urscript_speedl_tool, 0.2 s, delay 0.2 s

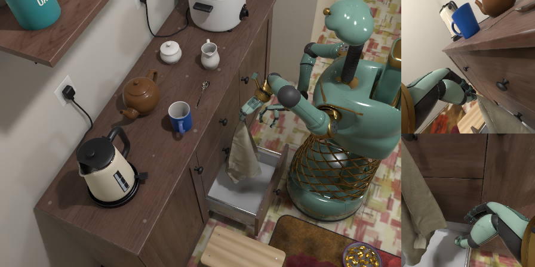R 153 1597 1078, -40 71 -58, -82 0 57, 40, tips 13 13 105, 18 66 105, 3 66 105. L 37 1339 935, -29 96 3, 64 17 75, 0, tips 13 -35 105, 18 -43 106, 4 -37 105. Camera 2068, -8 84 54, 100 10 0

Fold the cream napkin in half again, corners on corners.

speedl(in_tool([-0.001, 0.000, -0.001, 0.00, 0.00, 0.00]), a=5) # right
rq_move(128) # right
set_thumb([0.000, 0.000, 0.000]) # right
set_index([0.000, 0.000, 0.000]) # right
set_middle([0.000, 0.000, 0.000]) # right
speedl(in_tool([0.002, 0.027, -0.032, 0.01, 0.01, -0.18]), a=5) # left
rq_move(254) # left
set_thumb([0.000, 0.000, 0.000]) # left
set_index([0.000, 0.000, 0.000]) # left
set_middle([0.000, 0.000, 0.000]) # left
